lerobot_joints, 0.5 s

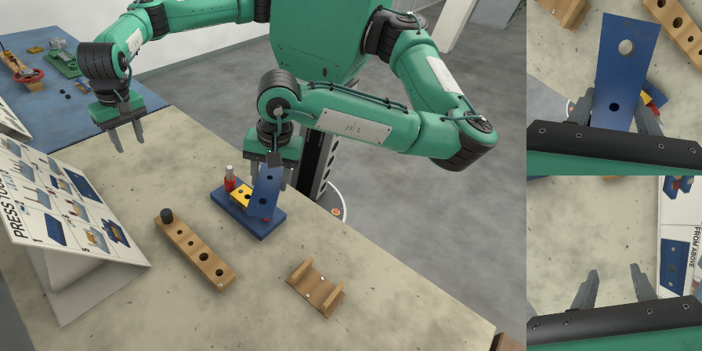R joints 87 24 -82 68 -95 95 -41, 731 -151 162, 0 0 -100, 100 -10 0, 46. L joints 79 39 -71 95 83 -103 79, 622 211 179, 0 0 -100, 43 -90 0, 54. Torso joints 681. Camera 997 453 631, -59 -41 -70, -61 79 6
{"right_j1.pos": 86.7, "right_j2.pos": 23.6, "right_j3.pos": -81.8, "right_j4.pos": 67.7, "right_j5.pos": -95.4, "right_j6.pos": 94.9, "right_j7.pos": -40.7, "right_grip.pos": 42, "left_j1.pos": 79.5, "left_j2.pos": 39.4, "left_j3.pos": -70.7, "left_j4.pos": 95.3, "left_j5.pos": 82.8, "left_j6.pos": -103.1, "left_j7.pos": 78.9, "left_grip.pos": 49, "t1.pos": 681.2}

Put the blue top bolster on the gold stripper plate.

{"right_j1.pos": 86.3, "right_j2.pos": 23.7, "right_j3.pos": -81.9, "right_j4.pos": 67.8, "right_j5.pos": -95.6, "right_j6.pos": 94.5, "right_j7.pos": -40.7, "right_grip.pos": 42, "left_j1.pos": 79.9, "left_j2.pos": 36.0, "left_j3.pos": -72.2, "left_j4.pos": 97.2, "left_j5.pos": 82.8, "left_j6.pos": -102.2, "left_j7.pos": 105.4, "left_grip.pos": 40, "t1.pos": 687.1}
